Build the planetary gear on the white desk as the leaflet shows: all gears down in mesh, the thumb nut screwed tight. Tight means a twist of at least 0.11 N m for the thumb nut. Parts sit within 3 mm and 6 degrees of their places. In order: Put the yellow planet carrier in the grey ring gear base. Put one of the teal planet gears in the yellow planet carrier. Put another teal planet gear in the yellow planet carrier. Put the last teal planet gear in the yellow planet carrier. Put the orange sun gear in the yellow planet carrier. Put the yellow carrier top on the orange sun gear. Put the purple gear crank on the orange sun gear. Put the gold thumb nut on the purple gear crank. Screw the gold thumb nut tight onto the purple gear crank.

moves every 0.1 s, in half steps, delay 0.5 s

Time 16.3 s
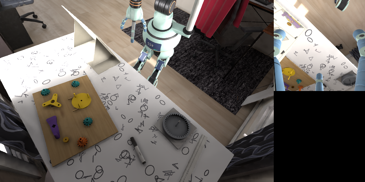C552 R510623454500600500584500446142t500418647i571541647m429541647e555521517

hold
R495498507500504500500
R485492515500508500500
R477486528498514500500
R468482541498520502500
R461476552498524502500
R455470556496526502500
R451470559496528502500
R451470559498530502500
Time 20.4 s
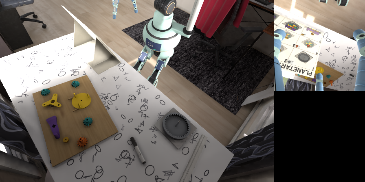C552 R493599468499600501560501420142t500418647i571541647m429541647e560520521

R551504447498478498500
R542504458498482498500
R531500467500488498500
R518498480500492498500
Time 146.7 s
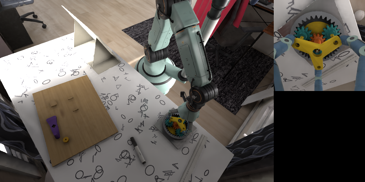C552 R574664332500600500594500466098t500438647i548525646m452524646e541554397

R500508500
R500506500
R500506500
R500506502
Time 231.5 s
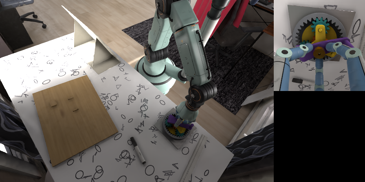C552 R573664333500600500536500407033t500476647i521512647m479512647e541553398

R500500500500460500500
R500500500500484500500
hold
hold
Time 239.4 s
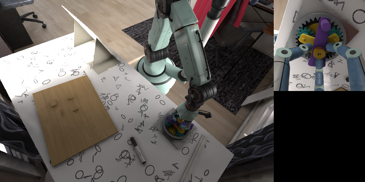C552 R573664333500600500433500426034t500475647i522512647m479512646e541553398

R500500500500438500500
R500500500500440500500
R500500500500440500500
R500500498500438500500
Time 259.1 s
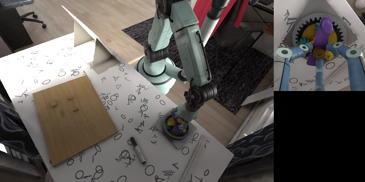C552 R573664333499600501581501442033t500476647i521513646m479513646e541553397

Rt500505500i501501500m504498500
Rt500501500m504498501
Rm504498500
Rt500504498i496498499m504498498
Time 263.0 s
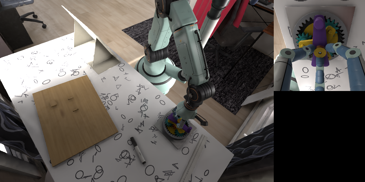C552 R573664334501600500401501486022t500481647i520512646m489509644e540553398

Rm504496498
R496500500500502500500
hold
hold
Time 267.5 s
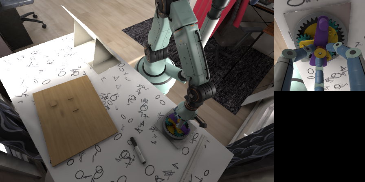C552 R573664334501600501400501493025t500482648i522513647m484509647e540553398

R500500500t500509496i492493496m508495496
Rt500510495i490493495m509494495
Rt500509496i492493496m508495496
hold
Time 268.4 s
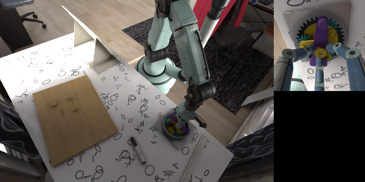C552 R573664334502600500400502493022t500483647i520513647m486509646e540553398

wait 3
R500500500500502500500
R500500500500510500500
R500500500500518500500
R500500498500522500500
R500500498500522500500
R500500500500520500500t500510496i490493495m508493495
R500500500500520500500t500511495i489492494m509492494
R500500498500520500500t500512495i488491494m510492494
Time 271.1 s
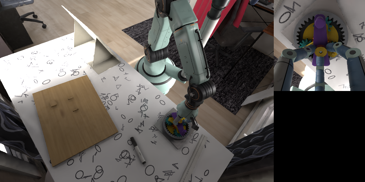C552 R574664334501600499408501539020t500483647i521513647m490508645e540553399

Rt500491499i506504500m493503500
Ri502502500m492503501
Rt500496500i498499500m493502501
Ri495497500
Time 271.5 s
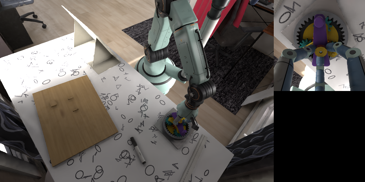C552 R574664334501600499408501539021t500483647i521512647m489509645e540553399

Rt500501500
Rm499500501
hold
hold
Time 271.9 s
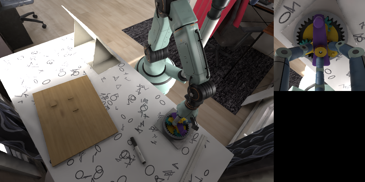C552 R574664334501600500408501539035t500475647i526515647m482512646e540553399

R500500500500492500500m499500500
R500500500500476500500
R498500498500462500500
R498500498500458500500i500500499
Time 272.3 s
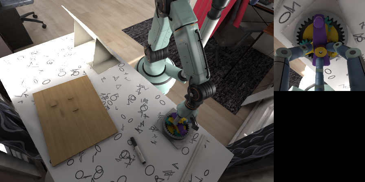C552 R574664334501600500408501539033t500475647i521512647m480512646e540553399

R500500498500458500500
R500500498500458500500
R500500498500464500500i499499500
R500500498500480500500
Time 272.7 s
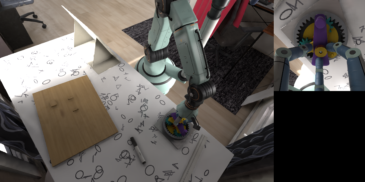C552 R573664334501600500404501528033t500475647i521513647m479512647e540553399

hold
hold
hold
hold
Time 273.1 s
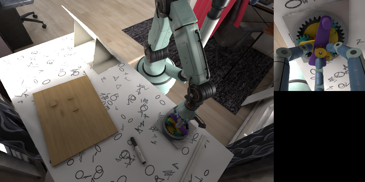C552 R573664334501600500400501496034t500475647i522513646m479512647e540553398

R498500498
hold
R500502500
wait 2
Rt500505500i496497500m504498500
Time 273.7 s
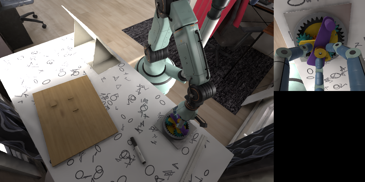C552 R573664334501600500400501491033t500475647i521512647m479512647e540553398

R500500500
Rt500505500i496497500m504498500
Rt500505500i499500500m504497500
Rt500505500m504497500
Rt500501500m504497500
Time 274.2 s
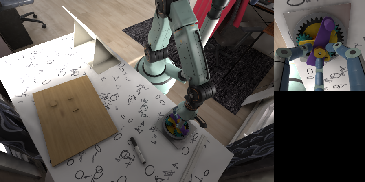C552 R573664333501600500400501491033t500475647i521512647m479512647e540553398

Rt500503498i496497498m503498498
Rt500511495i486491493m513493493
Rt500517492i479488488m519489488
hold
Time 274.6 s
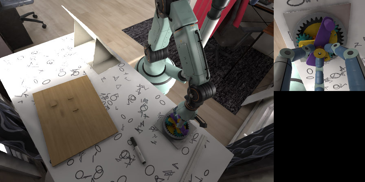C552 R573664333501600500400501491024t500481647i518511647m483510647e540553398

Rt500516492i481488489
hold
hold
hold
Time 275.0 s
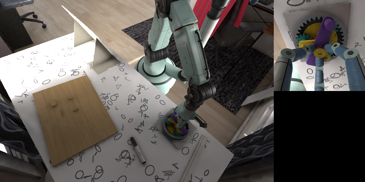C552 R573664333501600500400501491020t500483647i517510646m485509646e540553398

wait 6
R500500500500502500500
R500500500500510500500
R500500500500518500500
R500500500500522500500
R500500500500522500500
R500500500500520500500t500516491i479489488m518487488
R500500500500520500500t500519490i476489486m519485486
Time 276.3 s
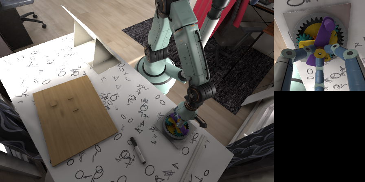C552 R573664333501600500400501492019t500483646i516511646m486509646e540553398

R500500500500522500500t500520489i473489484m521483484
R500500498500522500500t500521489i472489483m520481484
R500500500500494500500i471489483
Ri471490483
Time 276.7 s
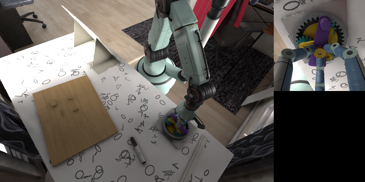C552 R573664333501600500400501507019t500483646i517509646m487510646e540553398

hold
hold
hold
Rt500513494i482493491m513489492
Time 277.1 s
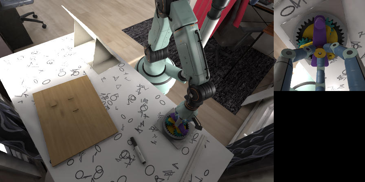C552 R573664334501600500402501522018t500484646i517508646m488511645e540553398

Rt500502499i497498499m502498499
Rt500498500i501501500m499501500
Rt500496500i503502500m497502500
Rt500494500i504503500m495502500
Rt500494500i504503500m493502500
Rt500496500m494501500
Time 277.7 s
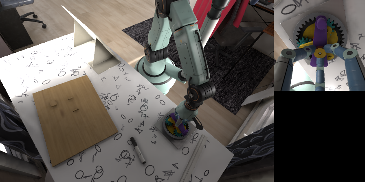C552 R573664334501600500401501515018t500483646i517510646m488510646e540553398

Rt500499500m496500501
Ri499500500
hold
hold
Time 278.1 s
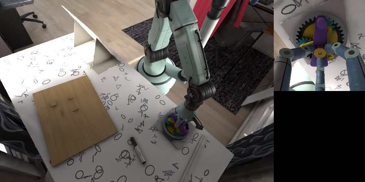C552 R573664334501600500401501516026t500479646i520511646m485512646e540553398

hold
hold
hold
hold
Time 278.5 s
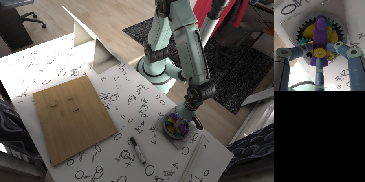C552 R573664334501600500401501516034t500476647i523513647m479513647e540553398

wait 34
R500498498t500502499i498499499m502498499
Rt500505498i494496497m507496497
R500498498t500509497i489493496m512493495
Rt500509496i488493494m513493494
Rt500506498i491495496m509495496
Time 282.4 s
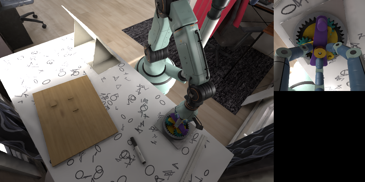C552 R573664334501600500401501516033t500476647i521513646m479513647e540553398

R500500500t500495502i504502502m495503502
Rt500496502i502501502m498501502
Rt500501500i497498499m504498499
Rt500508497i490494495m510494495
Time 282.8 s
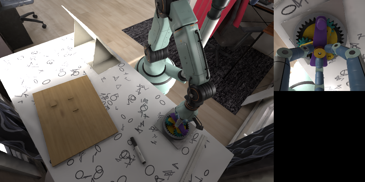C552 R573664333501600500401501516023t500480645i517510645m484510645e540553398

Rt500510496i488493494m513492494
Rt500506497i490494495m510494495
Rt500505498i492495496m509495496
hold
hold
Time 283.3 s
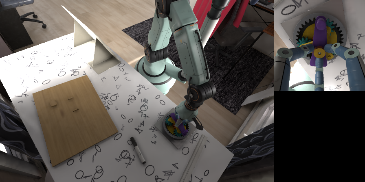C552 R573664333501600500401501516025t500479646i518510646m483510646e540553398

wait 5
R500498500500504500500
hold
R500500500500504500500
R500500500500506500500
R500500500500506500500
R502500500500504500500
R502500498500504500500
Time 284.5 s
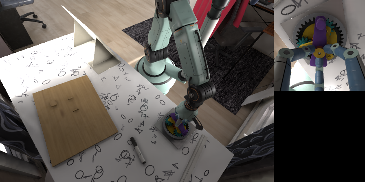C552 R573664333501600500401501517020t500482645i516509645m485509645e540553398

R500500498500504500500
R500500498500504500500t500506497i489496495m510493494
R500500500500506500500t500508497i488495495m511492494
R500500500500506500500t500509496i486494494m513491493
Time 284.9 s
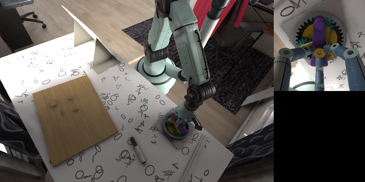C552 R573664333501600500402501520020t500482645i516509645m485509645e540553398

R500500500500504500500i486494493m512491493
R500498500500504500500
R500498500500506500500
R502498500
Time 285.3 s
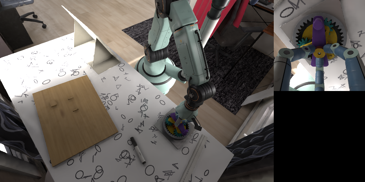C552 R573664333501600500403501523020t500482645i516509645m485509645e540553398

R502498500500504500500
hold
hold
R500498500500502500500
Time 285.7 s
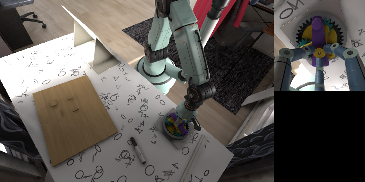C552 R573664333501600500404501527020t500482645i516509645m486509645e540553398

Ri485495493m511490493
R500498500500502500500
hold
R502498498500502500500
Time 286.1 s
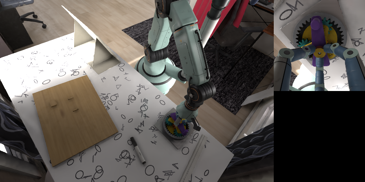C552 R573664333501600500404501529020t500482645i516508645m486509645e540553398

hold
R500498500500502500500
hold
R500498498500504500500i484496492
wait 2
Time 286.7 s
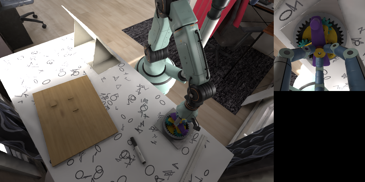C552 R573664333501600500405501531020t500482645i516509645m485509645e540553398

hold
R500498500500502500500
hold
R500498498500504500500
hold
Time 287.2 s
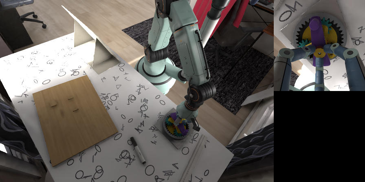C552 R573664333501600500405501532020t500482645i516509645m485509645e540553398

hold
R500498500498502500500
hold
R500498498500502500500i484497492
hold
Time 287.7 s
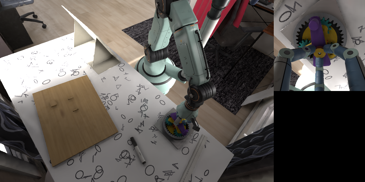C552 R573664333501600500406501534019t500482645i516509645m485509645e540553398

R500498498500504500500
R500500500500500500500
hold
hold
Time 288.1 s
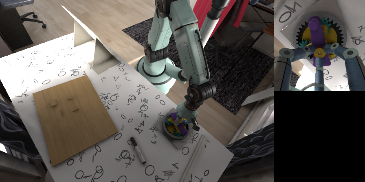C552 R573664333501600499406501534019t500482645i516509645m485509645e540553398

hold
hold
Rt500505498i489497496m507494496
Rt500501499i497500499m502498499
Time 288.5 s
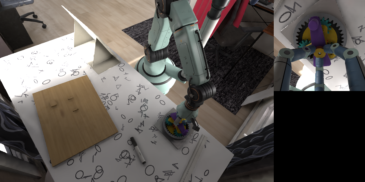C552 R573664333501600500406501534019t500482645i516509645m485509645e540553398

Rt500498500i501501500m499501500
Rt500496500i503502500m497502500
hold
Rm498501500
Rt500499500i501501500m497501500
Rt500498501i502502501m496502501
Rt500497501i502502501
Rt500497501
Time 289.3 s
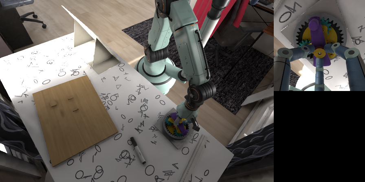C552 R573664333501600500406501534025t500479645i519510645m483510645e540553398

Rm498501501
hold
Ri501501500
R500496500t500498500i502501500
R500488500m499500500
R500474500t500497501i502501501m498501500
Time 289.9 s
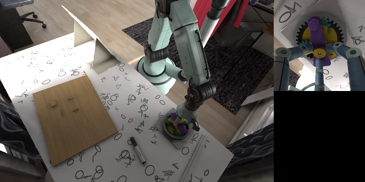C552 R573664333501600500406501535034t500475646i521512646m478513646e540553398

R500460498
R500450500t500496500i504502500m496502500
R500444504500498502500t500497500
R497442512t500495500i505503500m495503500
R494446521t500497500i503502500m497502500
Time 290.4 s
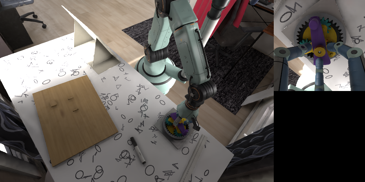C552 R573662333501600500406501535037t500473646i523513646m477513647e540553399

R489448529t500496500i504502500m496502500
R487446533t500497500
R487446535t500496500i504502500m496502500
R487446535t500497500i503502500
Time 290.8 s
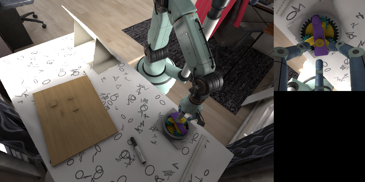C552 R573651334500600500406500534045t500469647i526515647m474515647e538551404

R487448533t500496500i504502500m496502500
R491452531
R492458527t500497500i502502500m498502500
R494468521i501501500
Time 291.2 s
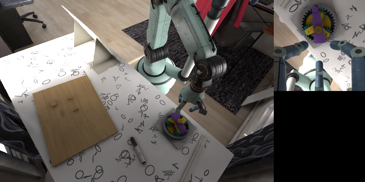C552 R571639340500600499406501534054t500465647i530517647m470517647e535549413

R495480514
hold
R500498502
hold
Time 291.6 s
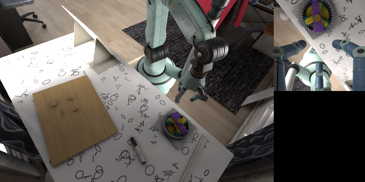C552 R568628347500600499406501534062t500461647i534519647m466519647e530548423

hold
hold
hold
hold
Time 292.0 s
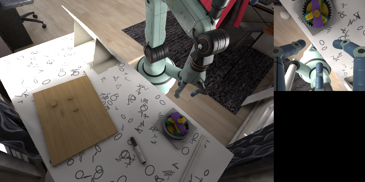C552 R567624350500600500406500534064t500460647i535520647m466520647e528548427

hold
hold
hold
hold
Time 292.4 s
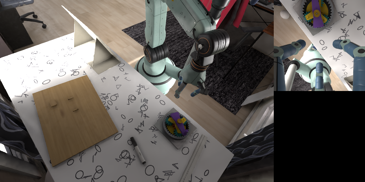C552 R567624350500600500406500534064t500460647i535520647m466520647e528548427

hold
hold
hold
hold
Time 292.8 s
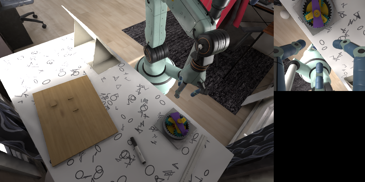C552 R567624350500600500406500534064t500460647i535520647m466520647e528548427

done
